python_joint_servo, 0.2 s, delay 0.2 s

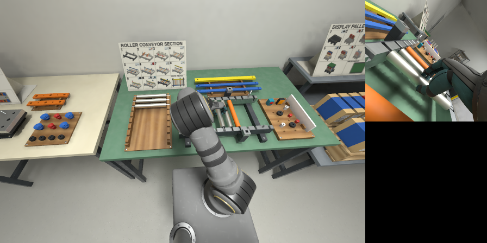R joints -46 39 -42 108 -36 57 124, 460 -86 875, 1 -32 -95, 0 -95 32, 20, tips 13 22 104, 20 55 106, 6 55 105. Torso joints 505. Base. Camera 11 154 1466, 57 -4 -82, -7 -100 0
arm.servo_j([-0.804, 0.682, -0.733, 1.887, -0.631, 0.989, 2.156])
arm.gripper.move(0.020)
arm.move_thumb(0.013, 0.022, 0.104)
arm.move_index(0.020, 0.055, 0.106)
arm.move_middle(0.006, 0.055, 0.105)
torso.move(0.505)
base.move(0.000, 0.000, 0.000)

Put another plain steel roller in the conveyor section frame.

arm.servo_j([-0.802, 0.694, -0.728, 1.887, -0.627, 0.981, 2.165])
arm.gripper.move(0.024)
arm.move_thumb(0.013, 0.020, 0.104)
arm.move_index(0.021, 0.057, 0.106)
arm.move_middle(0.006, 0.057, 0.105)
